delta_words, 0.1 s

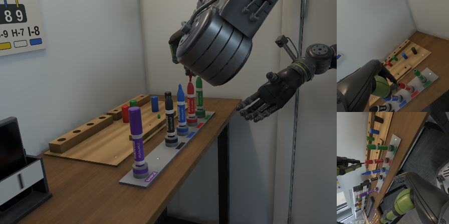R 199 203 743, -67 -8 -74, -49 79 37, 96, tips 15 -12 123, 21 106 124, 4 106 125, -13 107 122, -28 104 102. L 46 149 808, 0 100 0, 85 0 -53, 0, tips 15 -35 125, 17 -52 126, 7 -44 67, -10 -42 60, -22 -40 54. Camera 1045, -2 30 95, 100 6 0

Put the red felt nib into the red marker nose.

R right 0t500500500 L down 1 away 2 tipnear 1t500493498i501503499m500500500r500501500l500500500
